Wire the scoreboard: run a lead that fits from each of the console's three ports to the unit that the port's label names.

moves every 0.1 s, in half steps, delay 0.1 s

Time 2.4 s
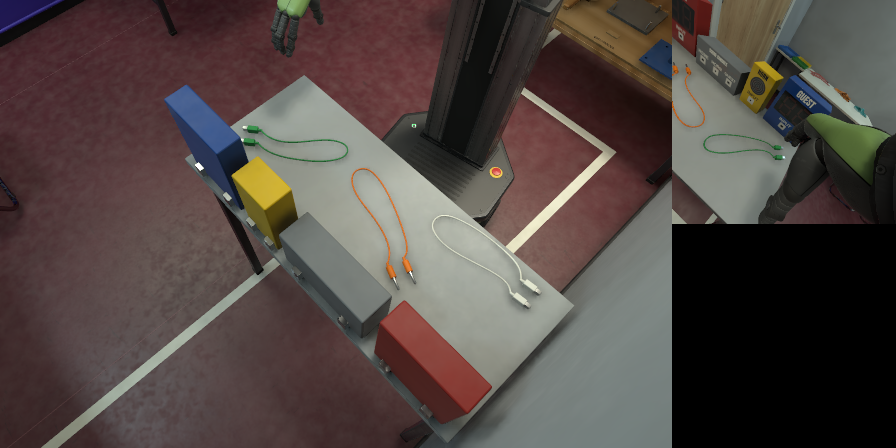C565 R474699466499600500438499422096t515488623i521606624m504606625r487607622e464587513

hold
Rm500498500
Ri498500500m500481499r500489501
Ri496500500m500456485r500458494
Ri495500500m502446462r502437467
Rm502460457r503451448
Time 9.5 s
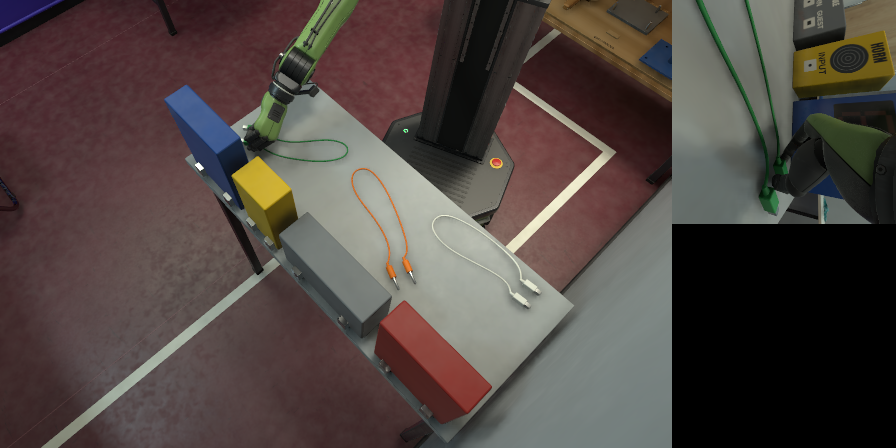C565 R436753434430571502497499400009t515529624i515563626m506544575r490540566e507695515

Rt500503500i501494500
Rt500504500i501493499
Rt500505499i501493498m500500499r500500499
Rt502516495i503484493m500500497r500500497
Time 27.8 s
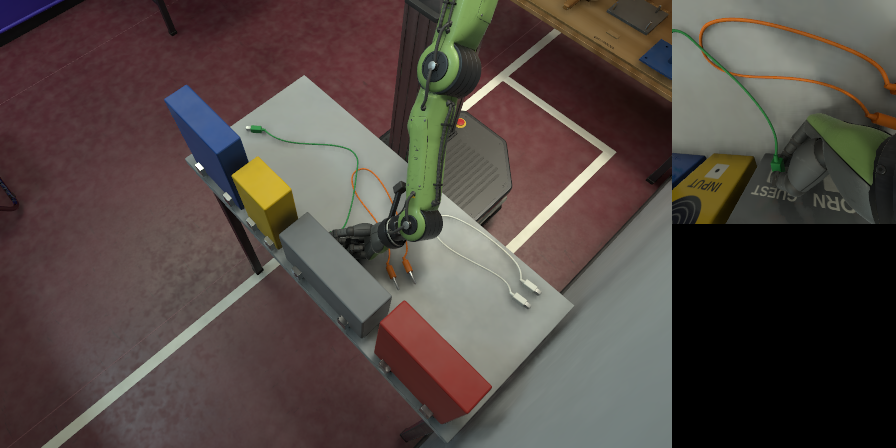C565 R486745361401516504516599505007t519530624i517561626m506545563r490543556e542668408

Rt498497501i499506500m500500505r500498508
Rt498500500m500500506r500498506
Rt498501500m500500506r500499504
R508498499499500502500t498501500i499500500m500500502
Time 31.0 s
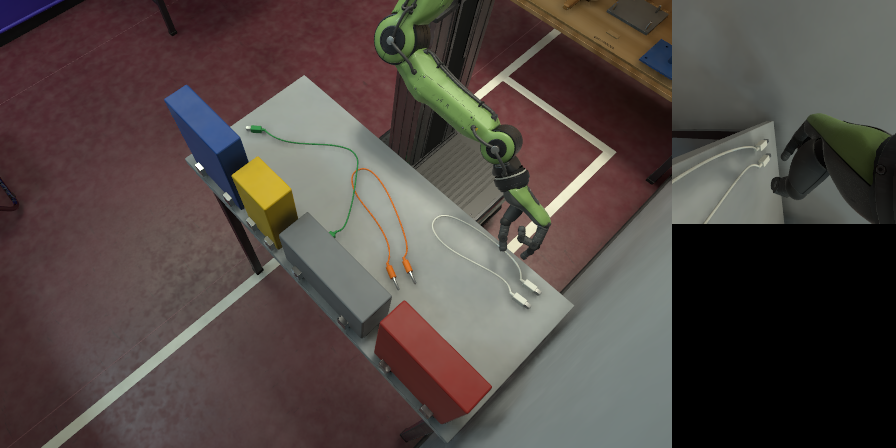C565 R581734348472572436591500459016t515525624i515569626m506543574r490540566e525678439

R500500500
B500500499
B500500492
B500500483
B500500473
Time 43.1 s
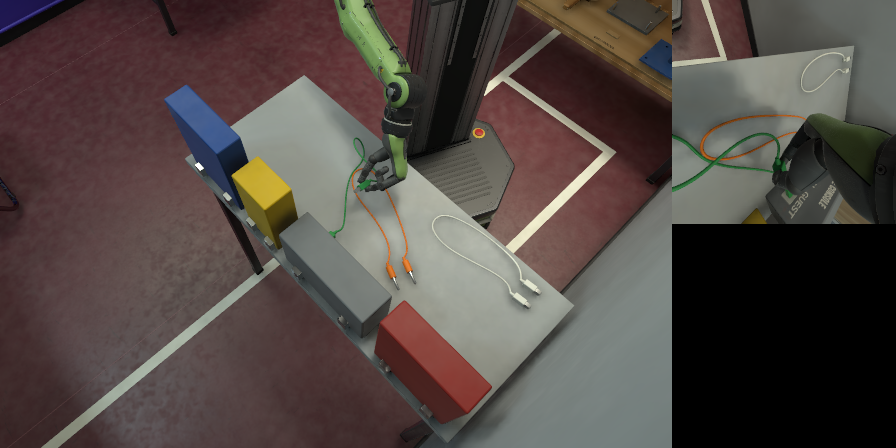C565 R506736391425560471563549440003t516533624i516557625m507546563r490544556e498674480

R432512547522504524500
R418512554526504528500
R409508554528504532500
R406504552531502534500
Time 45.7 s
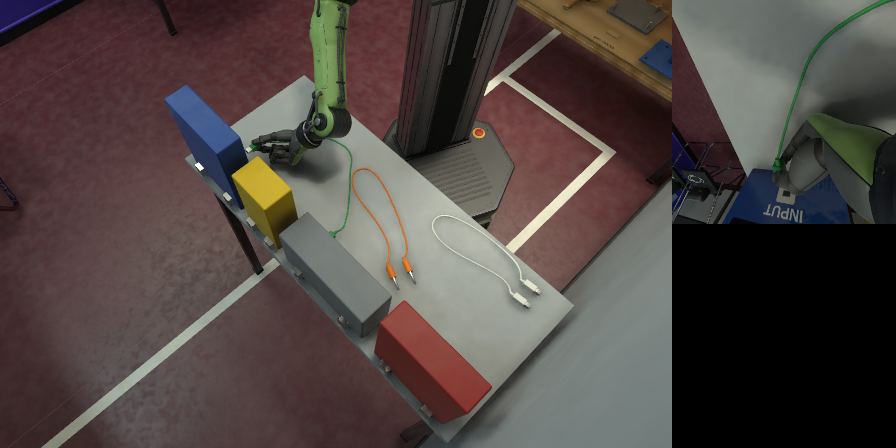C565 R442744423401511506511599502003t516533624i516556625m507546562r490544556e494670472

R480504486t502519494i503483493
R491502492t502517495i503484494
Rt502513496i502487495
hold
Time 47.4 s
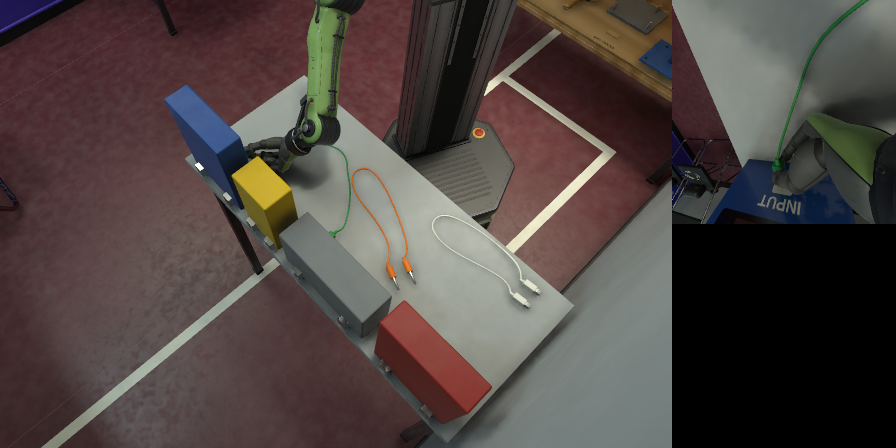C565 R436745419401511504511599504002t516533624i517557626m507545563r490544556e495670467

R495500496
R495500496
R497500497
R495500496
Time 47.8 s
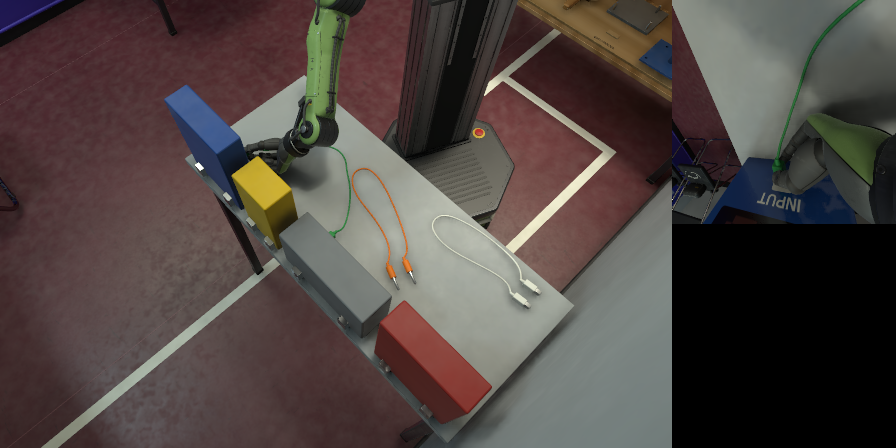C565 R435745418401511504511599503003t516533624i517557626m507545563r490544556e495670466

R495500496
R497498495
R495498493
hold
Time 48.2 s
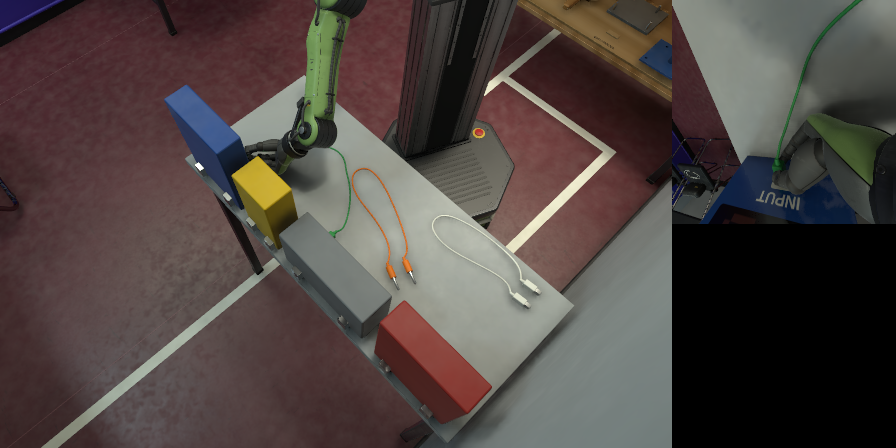C565 R434745418401511504511599504002t516533624i517557626m507545563r490544556e495670465

Rt502515495i502485494
Rt502518494i502482493
Rt502521492i503479491
Rt503524490i504477489
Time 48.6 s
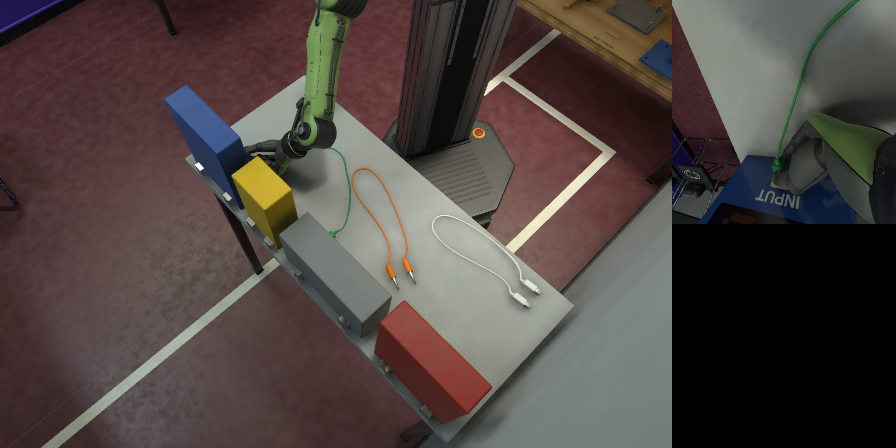C565 R434745417401511504511599504002t516534624i516557625m507545563r490544556e495671465

Rt503526489i505474488
R495500496t503529487i506471485
R494500495
R494500495
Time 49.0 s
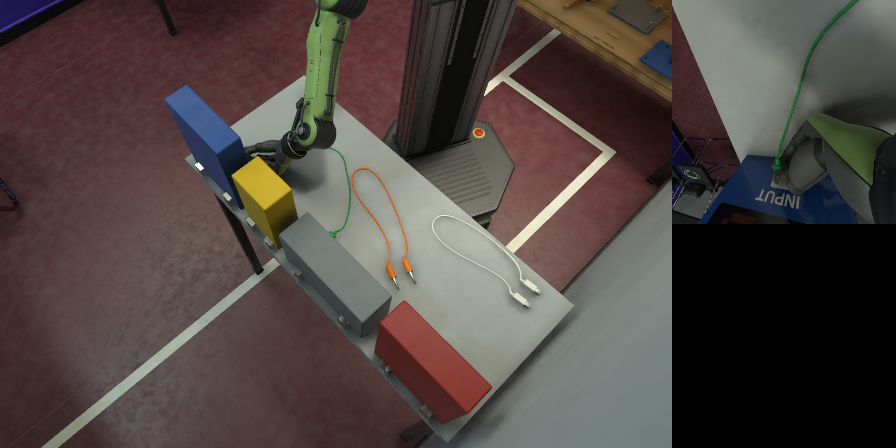C565 R434745417401511504511599503001t516534624i516557625m507545563r490544556e495671464

R494500492
R492500491
R492500491500498500500
R489500491
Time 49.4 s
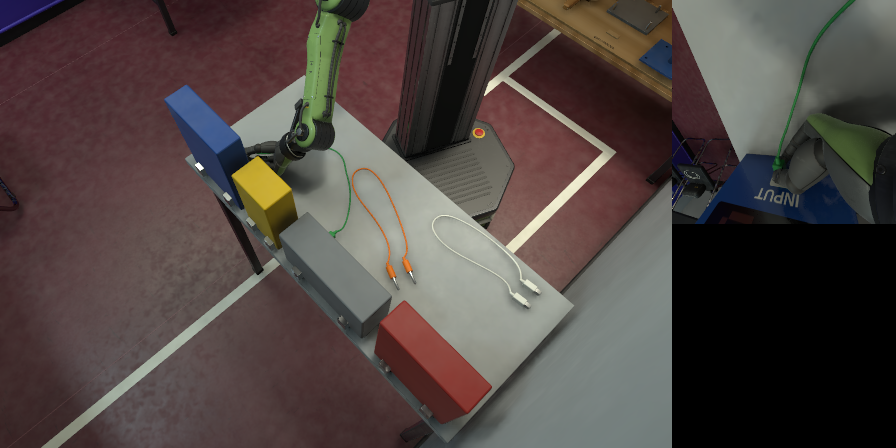C565 R433745416401511504511599504001t517535624i516557625m507545563r490544556e496671463

R486500488
R485500487500500500500
R483498486
hold
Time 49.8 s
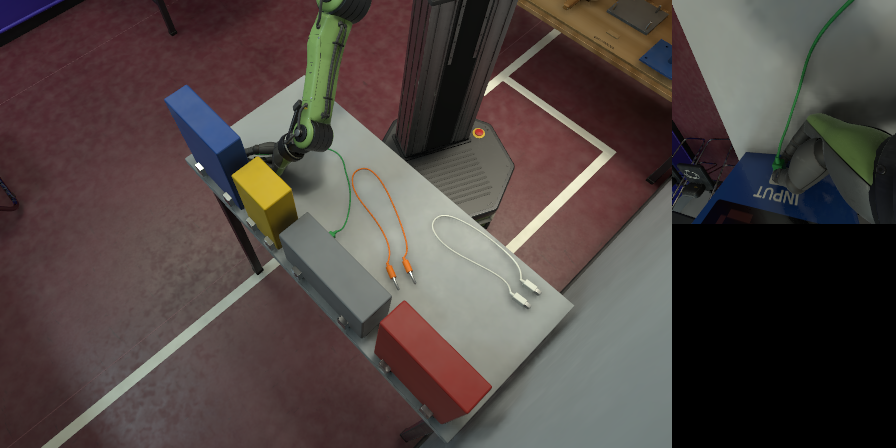C565 R432745416401511505512599504001t517535624i516557625m507545563r490544556e496671462

hold
R492500494t501527488
R497500495t500521492i504477490
R498498496t500507498i501492498
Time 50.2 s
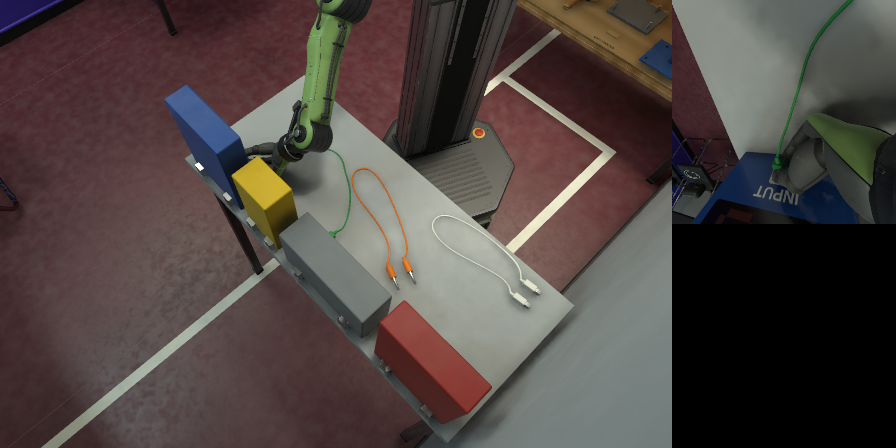C565 R432745416401511504512599504001t517535624i516557625m507545563r490544556e496671462

Rt500499500i500501500
Rt500498500i500502500
R497500497t500497500i500503500
Rt500496500i500503500
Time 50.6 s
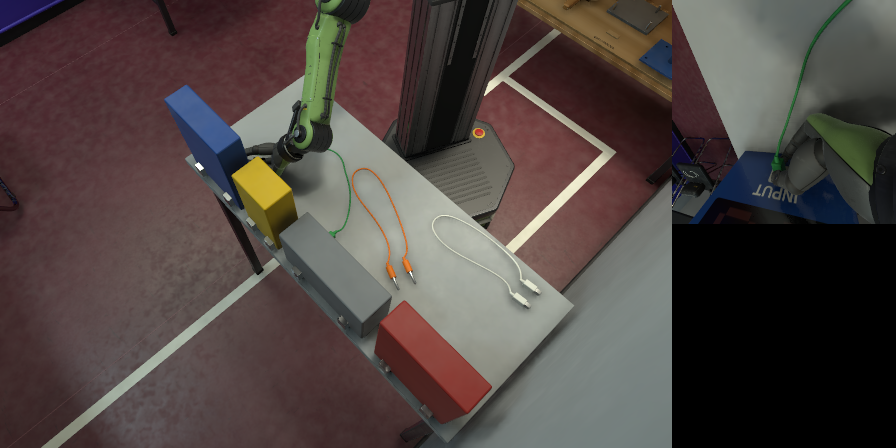C565 R432745415401511504511599504005t518533624i516560626m507545563r490544556e496671462

Rt499492500i499508499m500501503r500498504
Rt498495500m500499504r500497506
R499500502m499499508r500497507
Rm499500505r500499506
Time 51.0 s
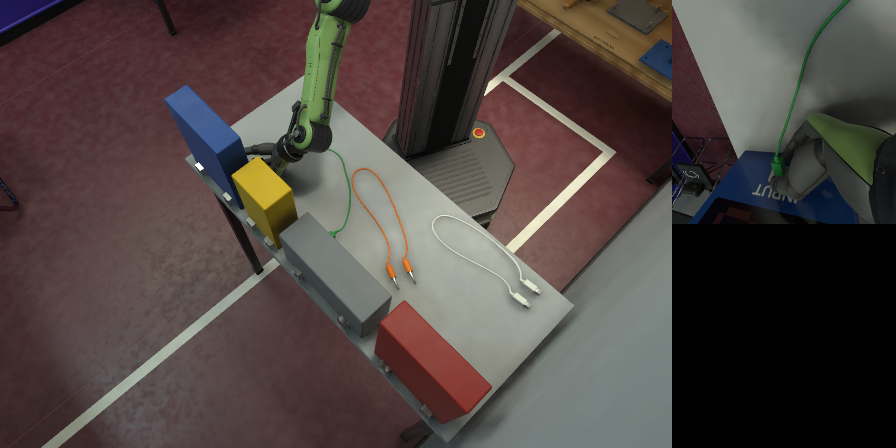C565 R432745415401511504512599504015t516526624i515567625m507544566r490541560e496671461

R503500500m500501504
R518498500m500500502r500500502
R536496501m500500502r500500501
R545492499m500500502
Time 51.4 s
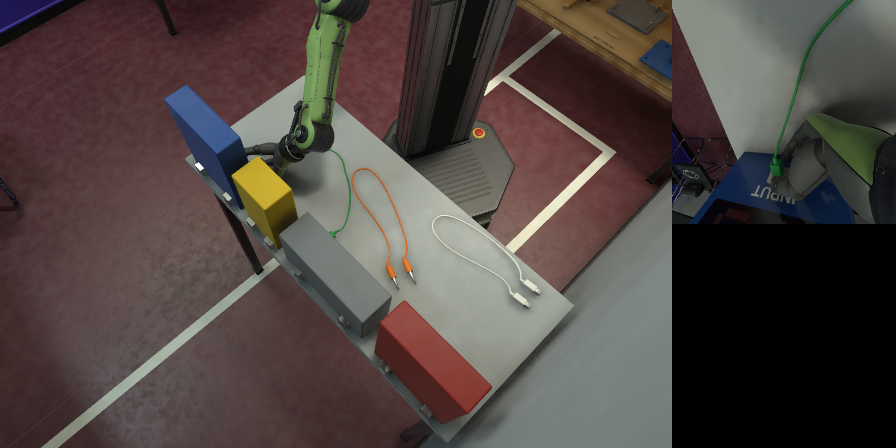C565 R435745415401512504512599504016t516526624i515569625m506544572r490540565e496671463

R547488498500500500500m500500502
R547488498500500500500
R545486496496502499500
R539484485480512499500
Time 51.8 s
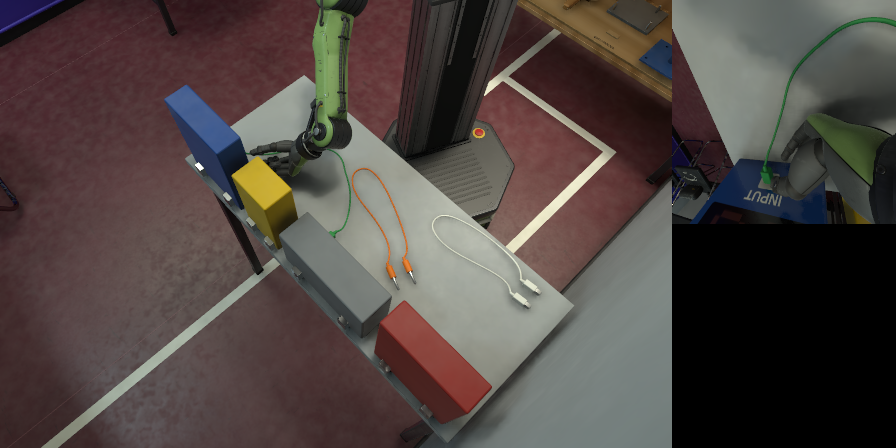C565 R444743415401513504513599503015t516526624i515569625m506544574r490540566e496671466

R531482476463524500500
R529482469456528499500
R530484471454530498500
R533486470453530497500
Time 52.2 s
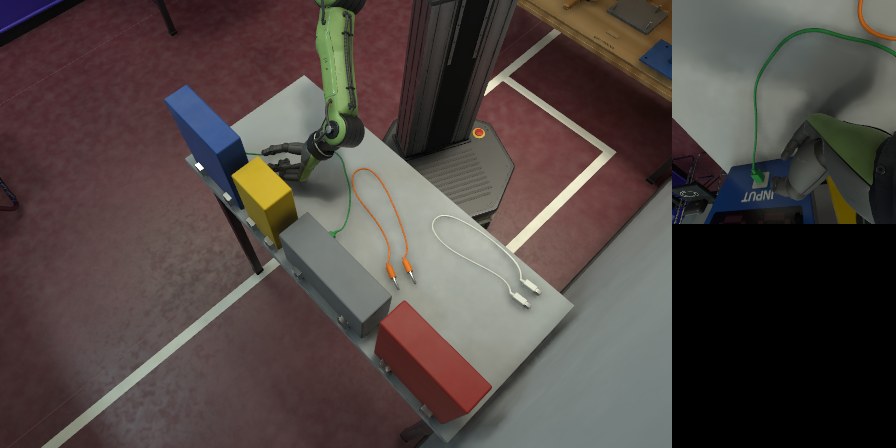C565 R451739410403516516512596475015t516526624i515569625m506544574r490540566e495671467

R536484470454530495500
R537484469455528494500
R538484467454528492500
R537482466454530492500
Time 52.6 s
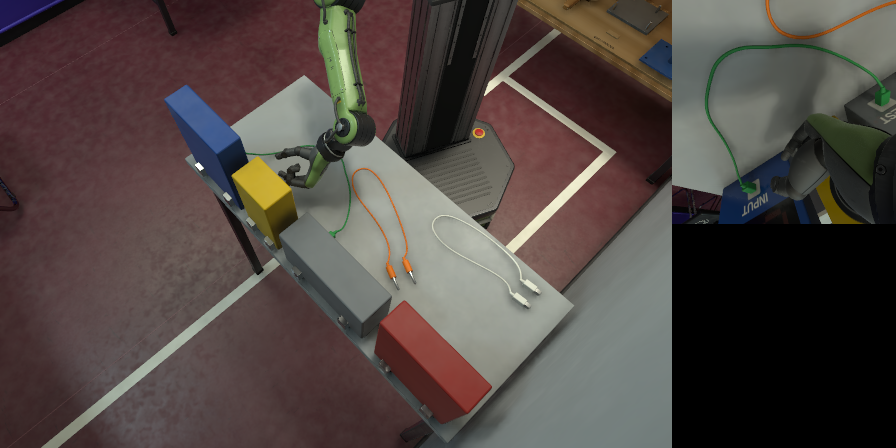C565 R459736404409528530507582443015t516526624i515569625m506544574r490540566e494670466

R538482464454530490500
R539482463455530488500
R538482461455530488500
R536482460456530487500
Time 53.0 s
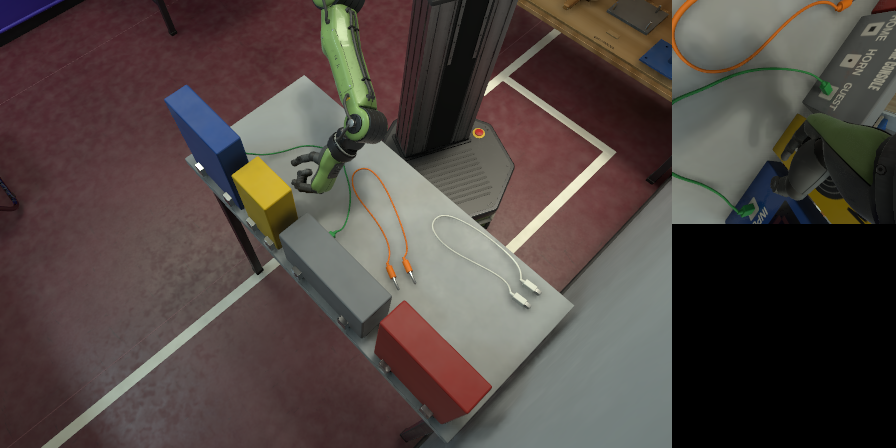C565 R468733397419547536496558418015t516526624i515569625m506544574r490540566e494670465

R538482461456528484500
R539480463456528484500
R538478464457530482500
R541476464459530481500
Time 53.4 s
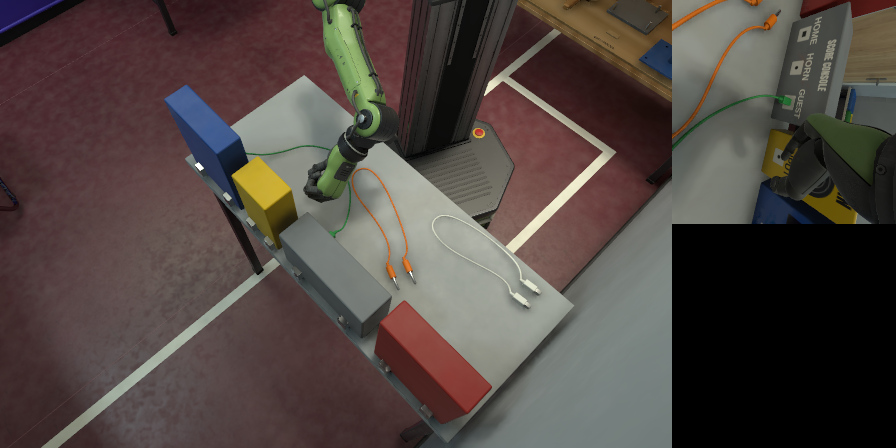C565 R477730389434567534483530406015t516526624i515569625m506544574r490540566e494669463

R542474462457530479500
R541474464458530478500
R536476467463528479500
R521484481476516488500
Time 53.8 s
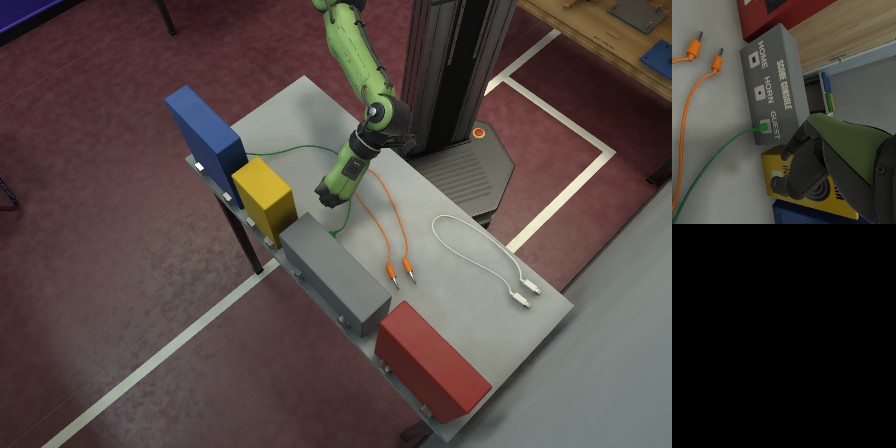C565 R486726381452585523464505407015t516526624i515569625m506544574r490540566e494669461

R508494494491506495500
hold
hold
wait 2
R500502500
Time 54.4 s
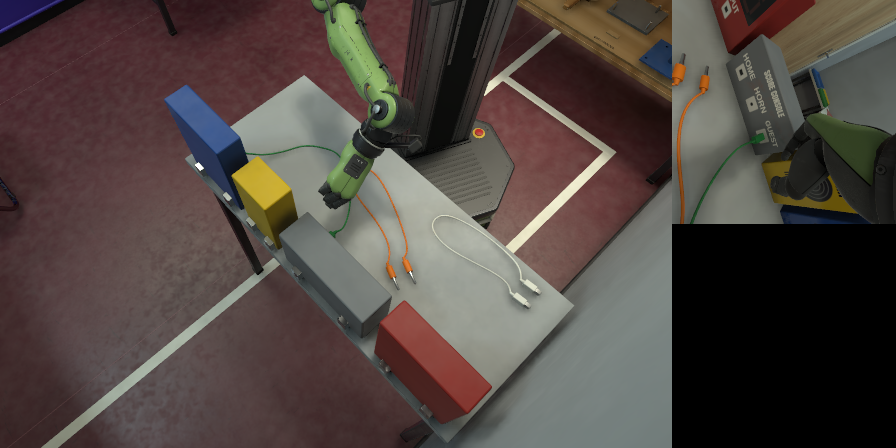C565 R488724379457588519459500409015t516526624i515569625m506544574r490540566e494669461

hold
hold
hold
R517488486485512490500
R533474470467524480500
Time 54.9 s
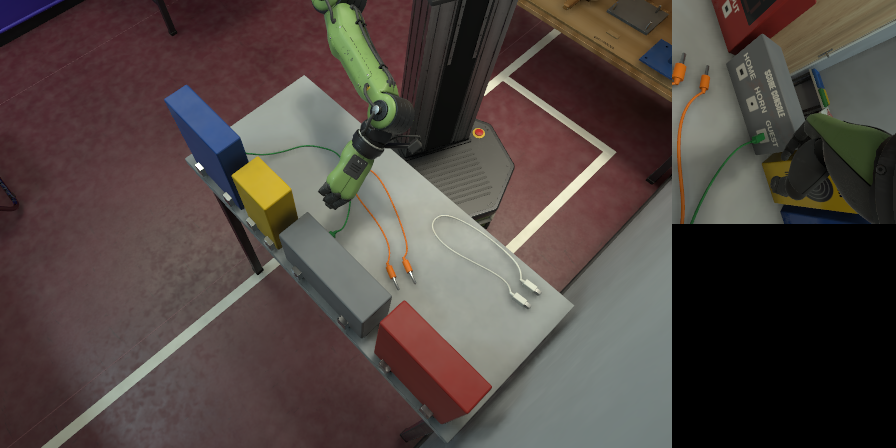C565 R488725379457588519459500409015t516526624i515569625m506544574r490540566e494669461

R540468465461528475500
R538468467462528473500
R536468470464530472500
R533466470462530471500
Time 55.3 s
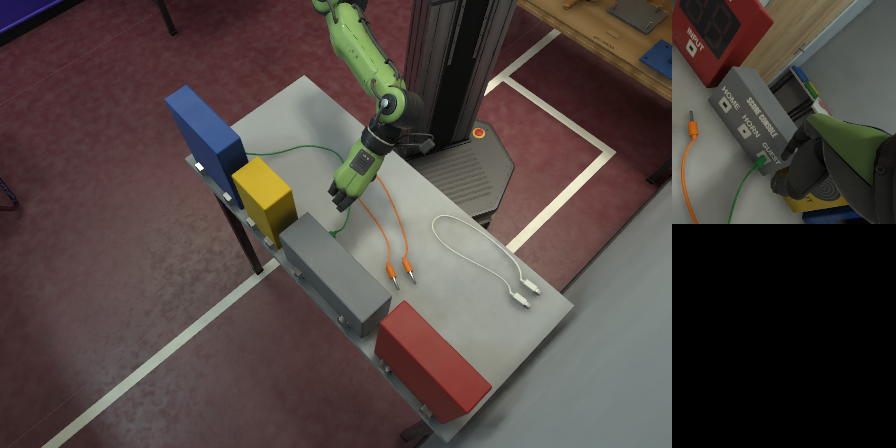C565 R496719372475597502442487420015t516526624i515569625m506544574r490540566e495669459

R535464472462528471500
R533464473465528470500
R532464475466530469500
R532464477466530466500
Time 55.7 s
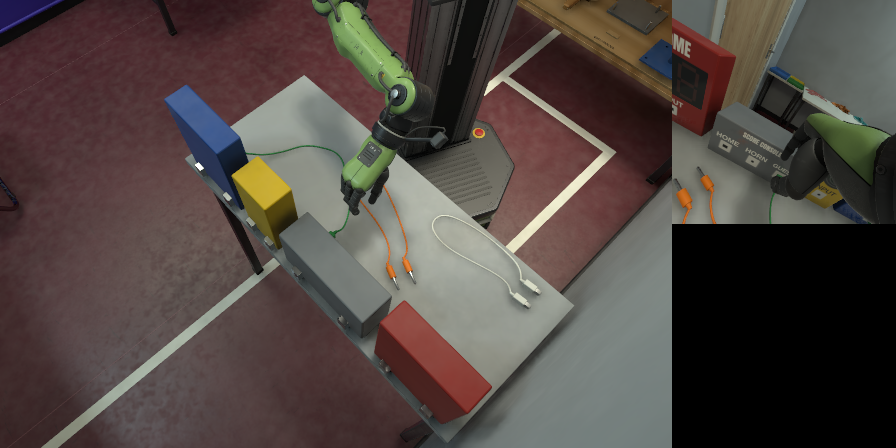C565 R504712365495598479423483439015t516526624i515569625m506544574r490540566e495669458

R530464481466528466500
R527464484467526467500
R522470487474524472500
R516476490480518478500
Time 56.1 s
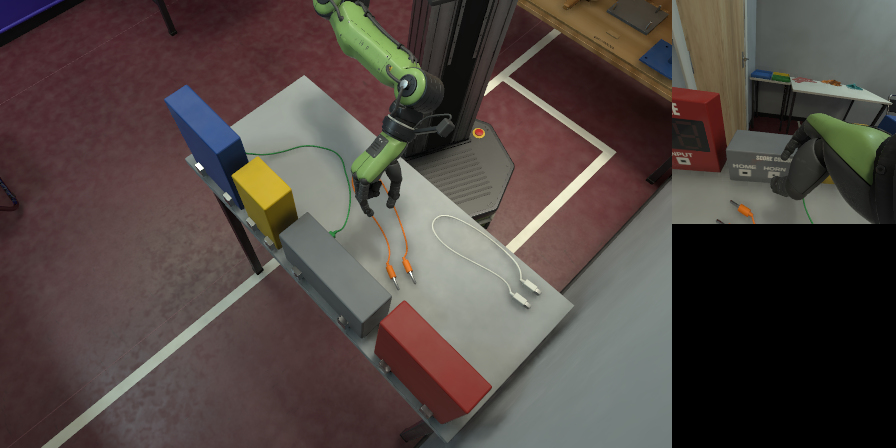C565 R512703359513587453408493463015t516526624i515569625m506544574r490540566e495669457

R510488495488510487500
hold
hold
hold
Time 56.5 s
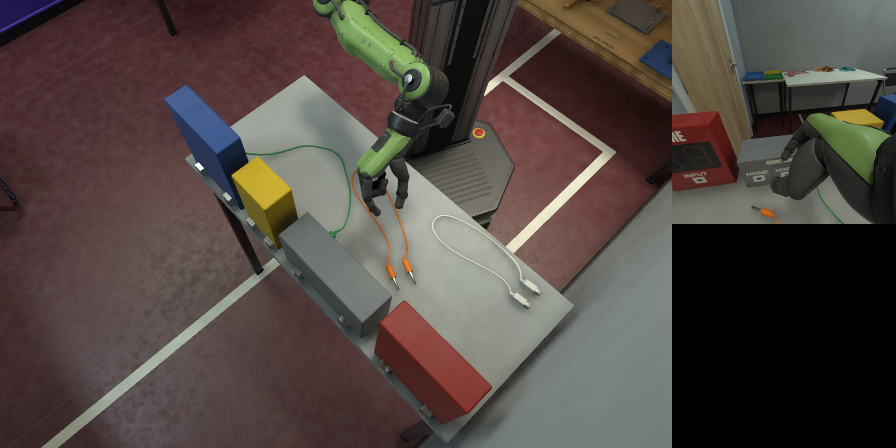C565 R514700357516582445405499469015t516526624i515569625m506544574r490540566e495669457

R500502500
R502510501e501512498
R502524501e501526498
R500536500e501538498
R500546500e503544500
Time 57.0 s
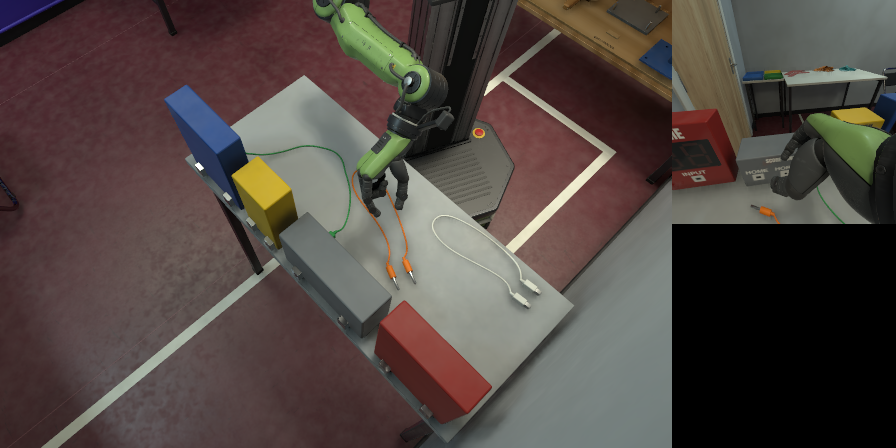C565 R514703358516582446405498469015t516526624i515569625m506544574r490540566e495671458

R501556498e504550501
R503558500e504550501
R502552501e504548501
R502546501e500546500
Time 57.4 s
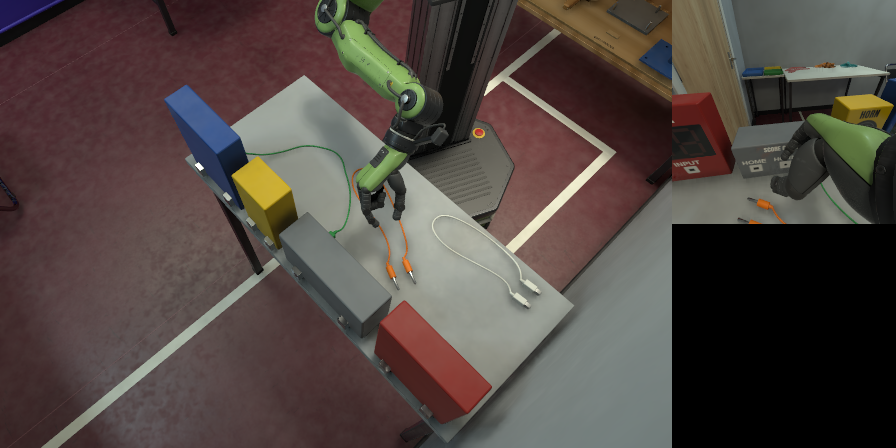C565 R514714357517582446405499469015t516526624i515569625m506544574r490540566e495682458

R500546500e501546498
R500546500e501546498
R502548501e503546500
R503546500e503546500
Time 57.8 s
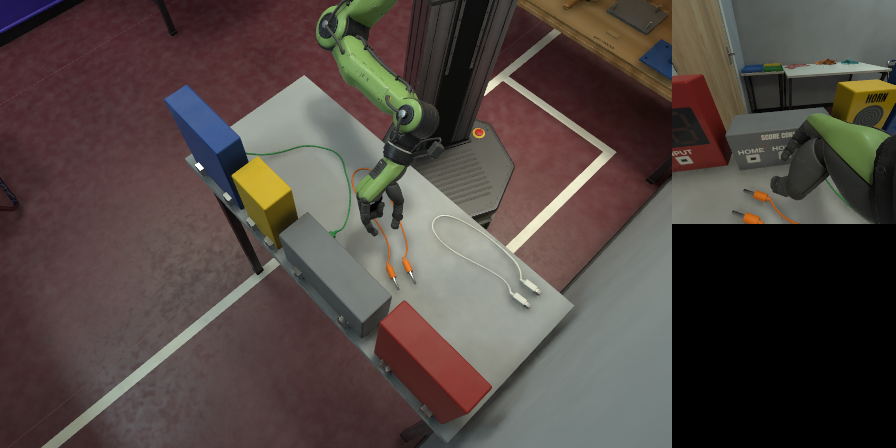C565 R514724358517582446405499469015t516526624i515569625m506544574r490540566e495691458

R503546500e503546500
R502546501e501546498
R502546501e501546498
R500544500e501546498
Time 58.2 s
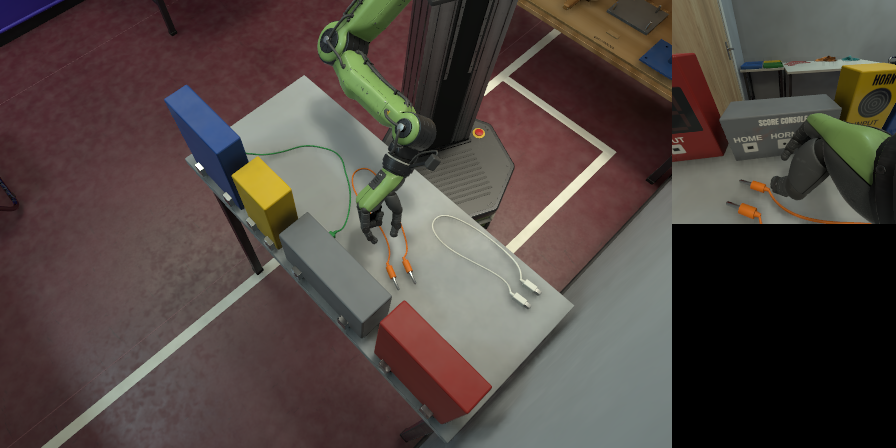C565 R514734358517582446405499469015t516526624i515569625m506544574r490540566e495702458

R501536498e500544497
R501526498e500534497
R502512501
hold
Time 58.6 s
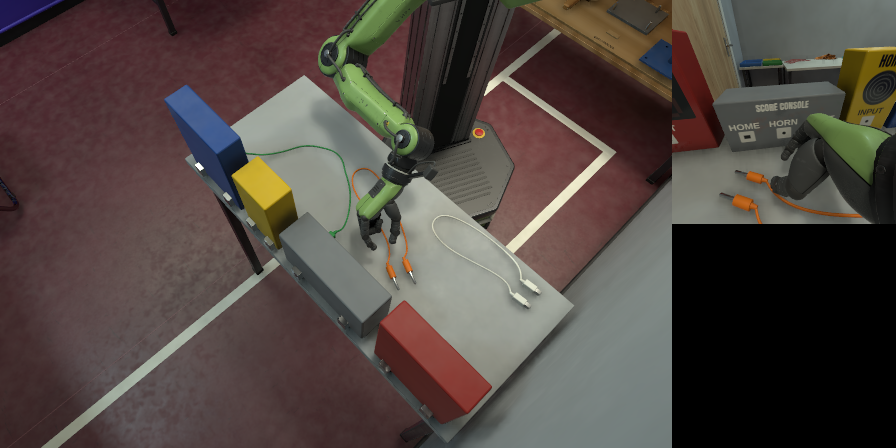C565 R514742358516582446405498469015t516526624i515569625m506544574r490540566e495711457

hold
hold
hold
hold
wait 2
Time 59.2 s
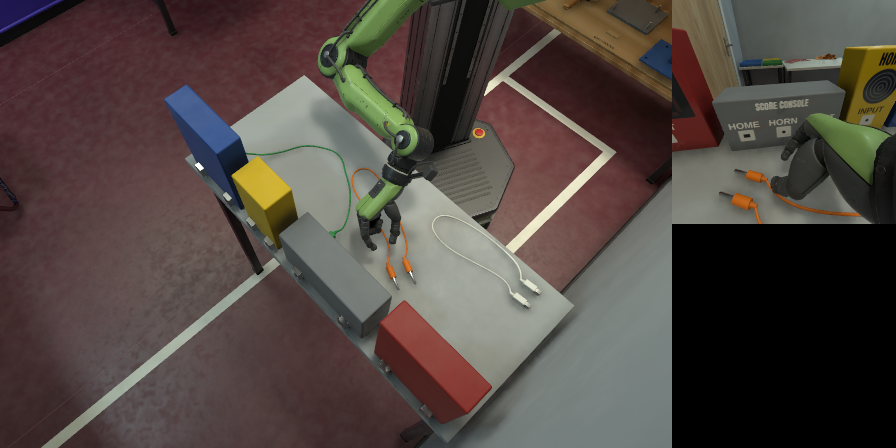C565 R514742358516582446405498469015t516526624i515569625m506544574r490540566e495711458

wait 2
R507504480501500498500
R514508462503498497500
R517518452501496496500
R515528455501494496500
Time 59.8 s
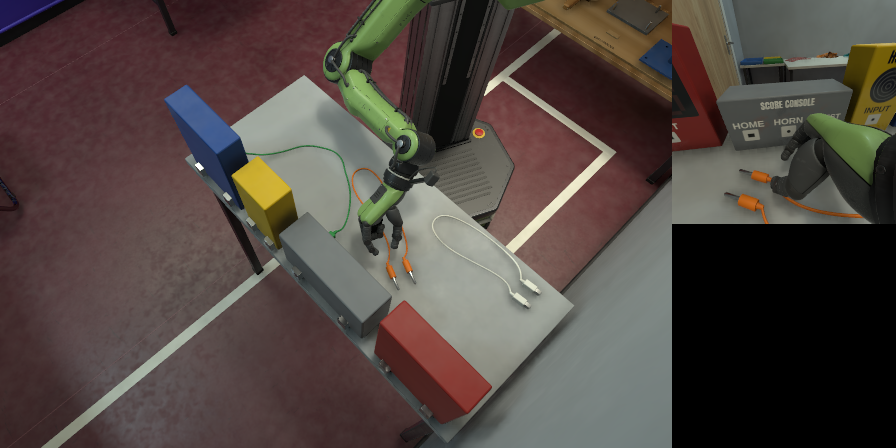C565 R515743354518583447405500468015t516526624i515569625m506544574r490540566e499714455

R509532468501494496500
R504528483501496496500
R501524493
R503520497501498498500
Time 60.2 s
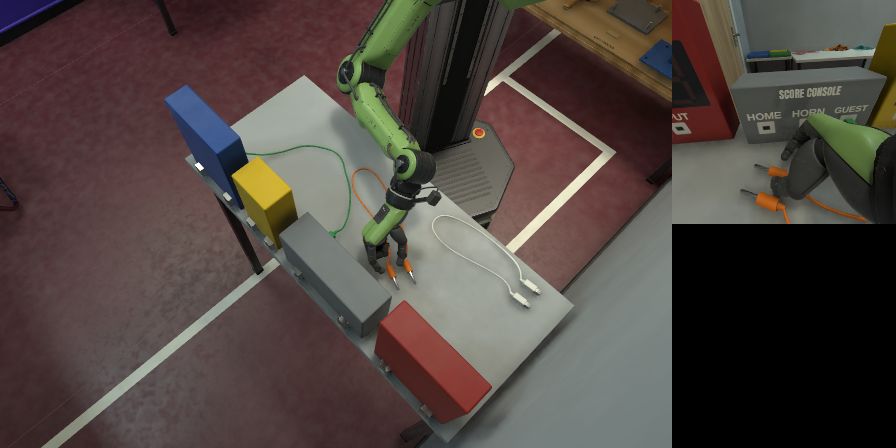C565 R518749347522583448406503465015t516526624i515569625m506544574r490540566e506717451

R501516498
R500510500
hold
R500502500500500500500
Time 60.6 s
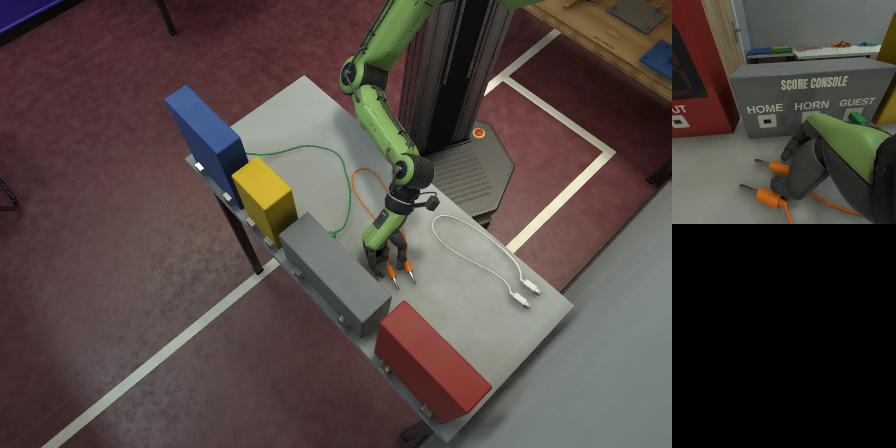C565 R518753346524583449407504464015t516526624i515569625m506544574r490540566e507718451

Rt499503500i499497500
R500502500
Rt500503500i500496500
Rt500503500i500496500
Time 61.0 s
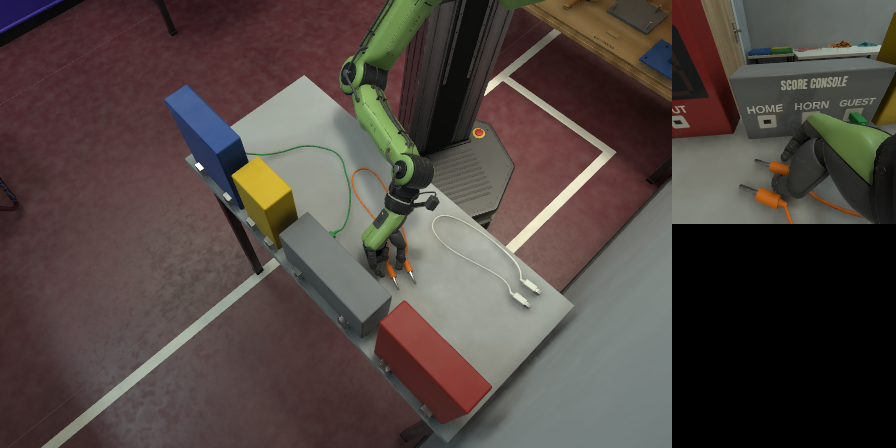C565 R518753346524583449407504464012t515529624i515567625m506544574r490540566e507718451

Ri500496500
Rt500503500i500496500
Ri501495500
Rt500503500i501495500
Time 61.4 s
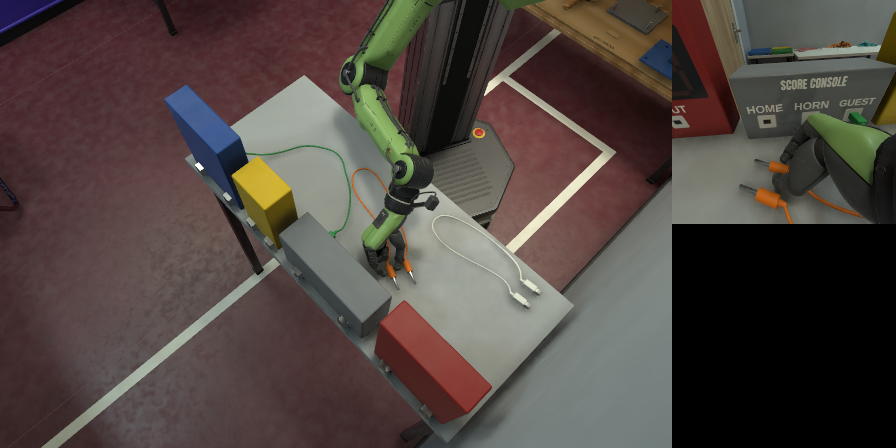C565 R518753346524583449407504464007t515531624i515563625m506544574r490540566e507718451

Ri500495500
Rt500503501i500495500
Rt500502500i500496499
Rt500508497i501491496m500500498r500500498
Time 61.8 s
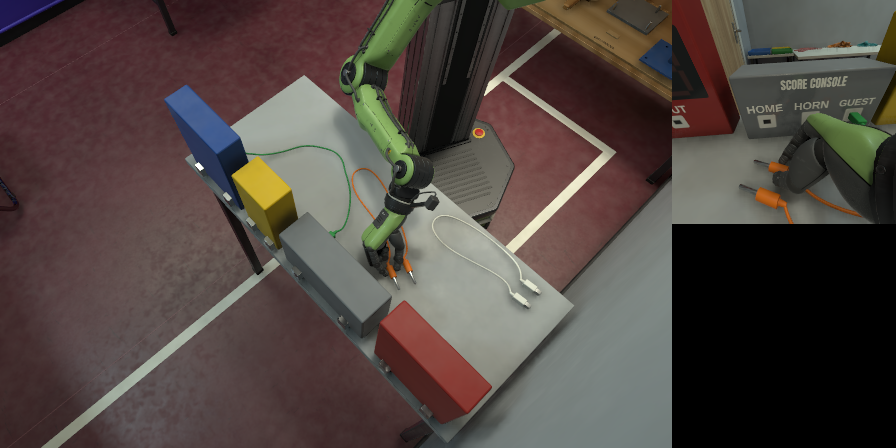C565 R518753346524583449407504464004t515533625i516559626m506544574r490540566e507718451

Rt501514495i502486494m500500497r500500497
Rt501515495m500500497r500500497
Rt501510497i502492497m500500497r500500497
Rt500508498i501493498m500500497r500500497
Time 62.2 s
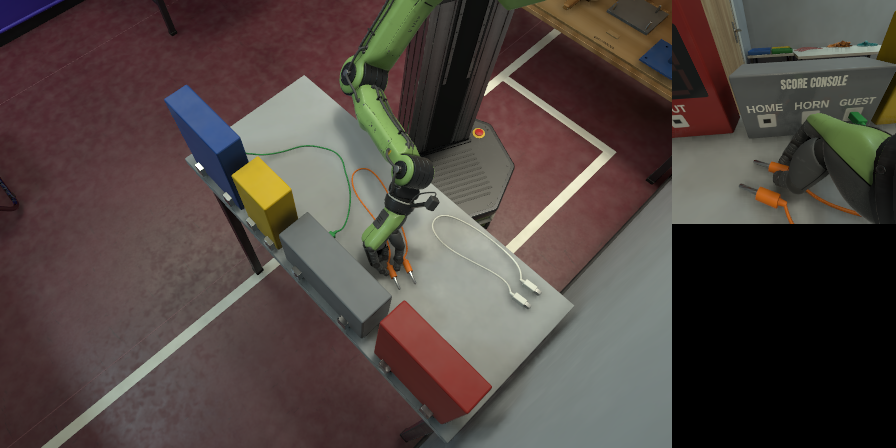C565 R518753346524583449407504464002t515534624i516558625m506544571r490540563e507718451

Rt500505498i500496499m500500497
Rm500500497r500501497
Rt501507498i501493498m500500497
R500500500t501506498i501495498m500500497r500501498
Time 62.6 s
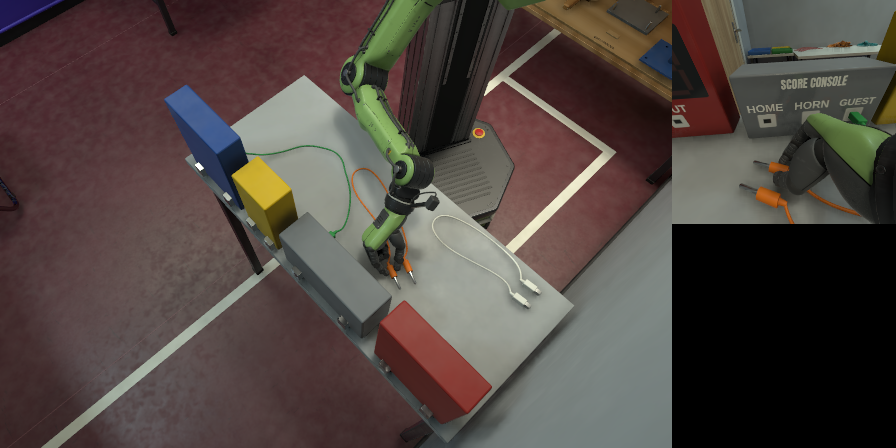C565 R518753346524583449407504464003t515533624i516558625m507544567r490541559e507718451

R499490502499500502500t501507498i501494498m500500497r500501498
R500478503t501506499i501495499
R500466506497502503500
R501460511497504503500
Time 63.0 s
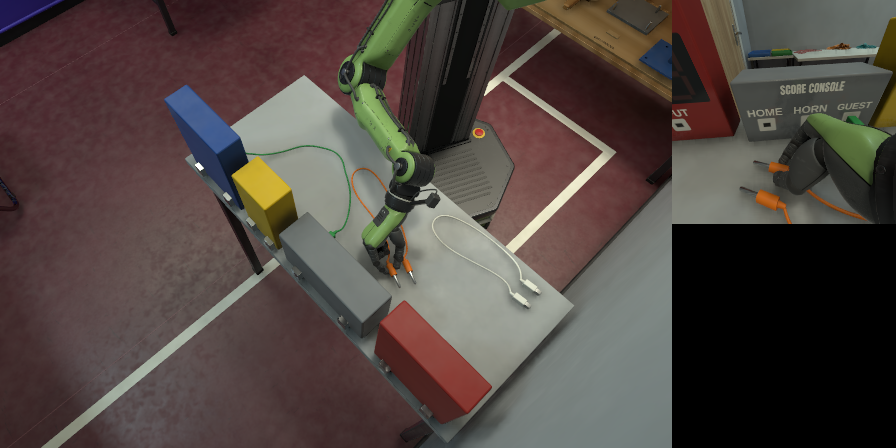C565 R518750347523583448407503464003t515533624i516559625m507544564r490542557e506718451

R508458525495514493500t501507498i501493498
R516462540492524485500
R518466547493528481500t501508498i501492498
R518470544493528481500t500509498i501490497r500501500
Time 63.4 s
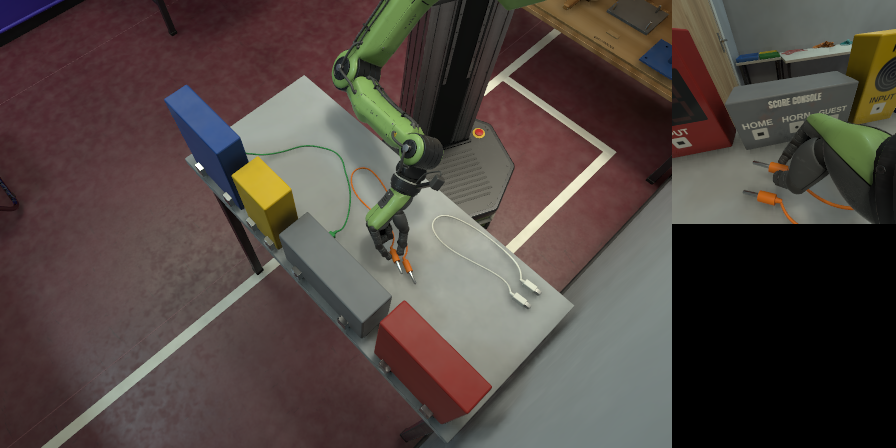C565 R520741353521579442403508475003t515534624i516559626m507544564r490542557e503716453

R516472537493524484500t501511497i502489496
R511476530495518488500t501513496i502487495m500501499
R506484518497510495500t501511496i501489496r500500499
Rt502509497i501491497
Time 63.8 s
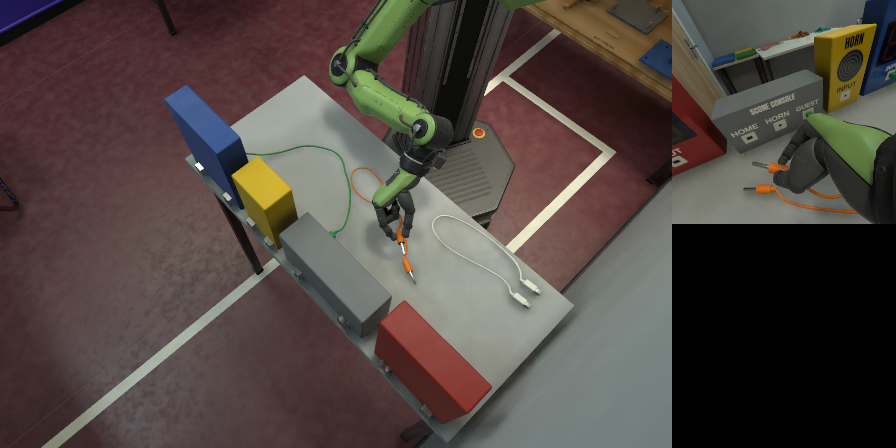C565 R522735360519574435402518491003t515534624i516558625m507545563r490543556e501715455

Rt502507498i501494498
Rm500499501r500500501
Rt501507498
hold
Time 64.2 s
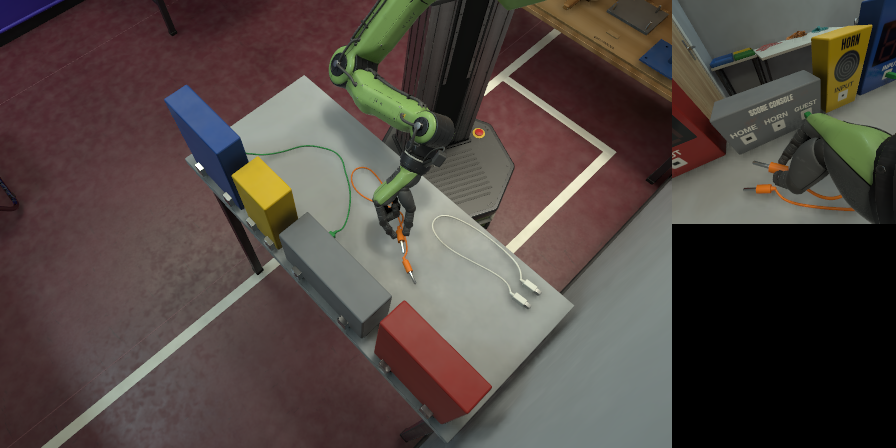C565 R522735360519574435402518491003t515533624i516558625m507545563r490543556e501715455

B500500492
R500500500 B500500478
R499500502500502500500 B500500461
R497500503 B500500448
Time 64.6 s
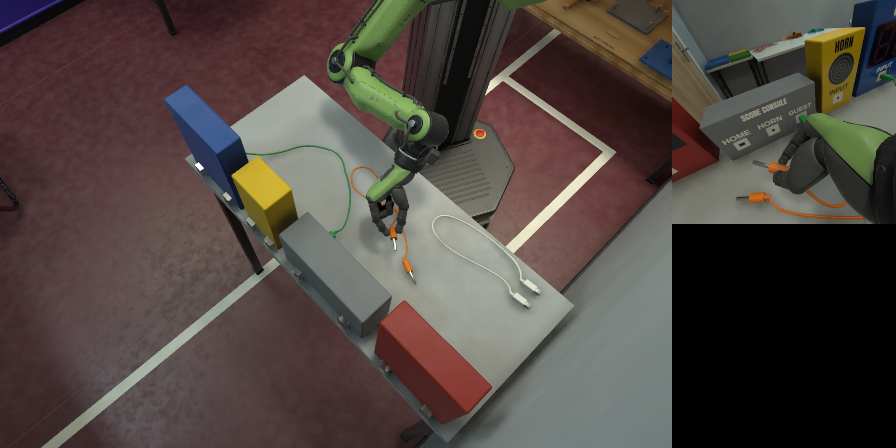C565 R517735363517574435402518495003t515534624i516558625m507544564r490543557e500715458

B500500437
R499500502 B500500431
B500500428
B500500430
